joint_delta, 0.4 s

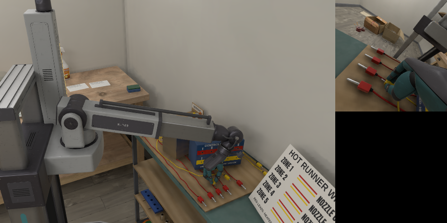R joints 6 80 213 -15 -111 165, 637 -124 881, 7 -11 -99, -98 -18 -5, 6, tips 16 38 121, 21 60 122, 7 59 122, -8 29 66, -17 31 57. Torso joints 704. Base. Camera 255 -1260 1884, 13 87 -48, 99 -14 1

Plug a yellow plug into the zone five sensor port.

R499502499500498500494t506539474i499476490m498480489r500500497l501500500 B500500500
